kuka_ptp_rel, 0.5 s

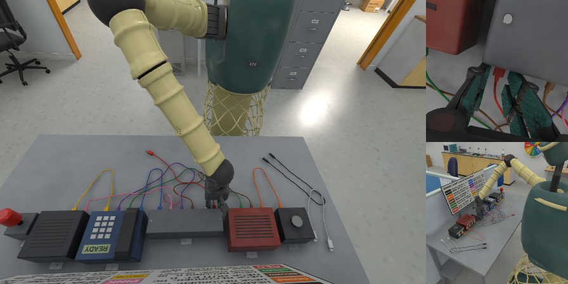R joints 116 24 29 102 -68 -40 54, 732 -176 873, 0 0 -100, 1 -100 0, 27. Torso joints 734. Base. Camera 1024 -234 1593, -64 7 -77, 3 100 6

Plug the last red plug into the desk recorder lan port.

PTP_REL {A1 7.52, A2 1.62, A3 -5.40, A4 8.99, A5 -0.54, A6 3.48, A7 17.01}
GRIP(33.3)
SET_torso({t1 1.9})
